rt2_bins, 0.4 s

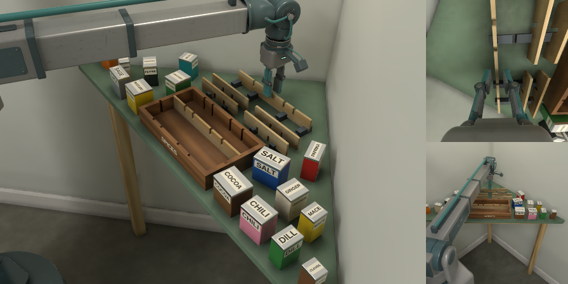R 808 427 58, 0 0 -100, -72 -69 0, 24. Camera 782 -543 711, -11 74 -66, 99 14 0

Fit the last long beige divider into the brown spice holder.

0 128 128 121 128 128 128 191
